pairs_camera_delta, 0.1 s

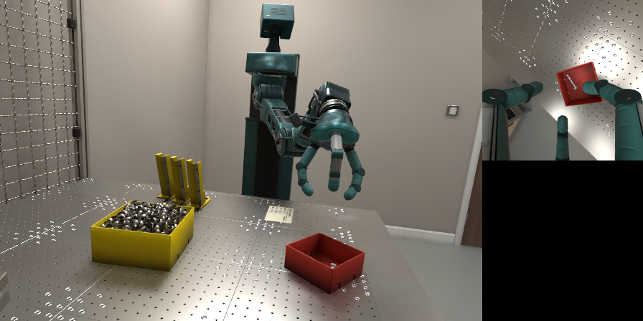R 171 56 589, -14 95 -27, 14 28 95, 69, tips 0 -42 150, 37 22 150, -37 21 150. Camera 328, 6 -98 -19

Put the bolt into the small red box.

done
